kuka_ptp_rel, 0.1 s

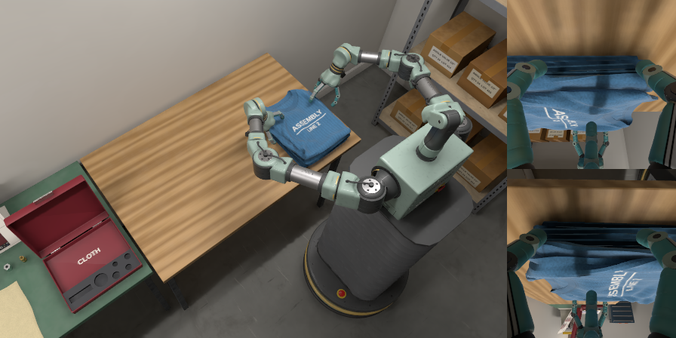R joints 82 30 -91 65 -96 81 35, 611 -135 891, -1 42 -91, -88 43 21, 120, tips 0 -68 147, 59 34 147, -59 34 147. L joints 81 34 -91 68 -96 80 38, 608 162 894, 1 -42 -91, 86 47 -21, 119, tips 0 67 147, 58 -34 147, -59 -34 146. Torso joints 376. Base. Camera -206 917 2445, 39 -32 -87, -60 -80 2

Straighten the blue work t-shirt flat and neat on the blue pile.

R: PTP_REL {A1 -0.20, A2 -0.30, A3 0.02, A4 -0.08, A5 -0.10, A6 -0.25, A7 0.28}
R: GRIP(120.3)
L: PTP_REL {A1 -0.21, A2 -0.38, A3 0.00, A4 -0.27, A5 -0.06, A6 -0.23, A7 0.15}
L: GRIP(119.3)
